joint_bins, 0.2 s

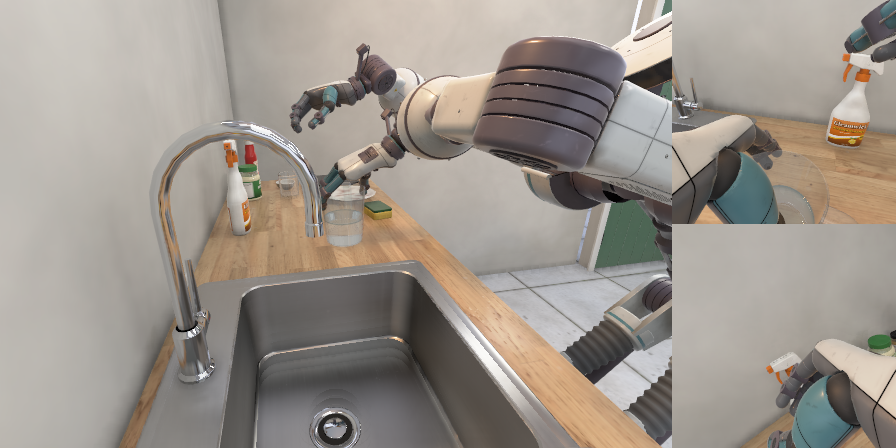R joints 149 80 -87 116 -108 58 -77, 751 -372 310, 53 62 -58, 76 -65 0, 30, tips 22 33 153, 30 83 155, 6 83 155. L joints 145 6 -96 108 59 -82 144, 673 -292 131, 24 -50 -83, -91 -42 0, 119, tips 21 13 152, 29 -132 152, 5 -124 156. Torso joints 305. Camera 827 574 393, -14 -92 -36, -99 17 -3

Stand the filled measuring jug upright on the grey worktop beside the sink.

128 128 128 128 128 128 128 63 128 128 128 128 128 128 128 128 128 128 127 127 128 127 129 129 227 128 128 128 128 128 128 128 128 128 128
